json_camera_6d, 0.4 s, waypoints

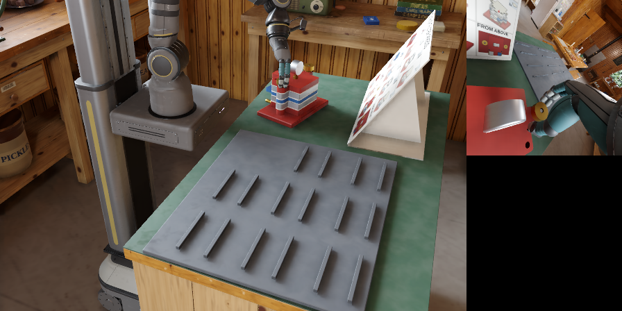R 138 -212 1293, 0 84 55, 3 55 -83, 44, tips 13 11 104, 18 68 105, 4 68 105. Base. Camera 657, -1 -84 -55
{"arm": {"position": [0.138, -0.212, 1.293], "rotation": [1.000, -0.016, 0.021, 0.026, 0.550, -0.835], "gripper": 0.044, "thumb": [0.013, 0.011, 0.104], "index": [0.018, 0.068, 0.105], "middle": [0.004, 0.068, 0.105]}, "base": [0.000, 0.000, 0.000]}

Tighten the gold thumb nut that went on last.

{"arm": {"position": [0.137, -0.212, 1.293], "rotation": [0.799, -0.331, 0.503, 0.602, 0.437, -0.668], "gripper": 0.044, "thumb": [0.012, 0.011, 0.104], "index": [0.018, 0.067, 0.105], "middle": [0.004, 0.068, 0.105]}, "base": [0.000, 0.000, 0.000]}
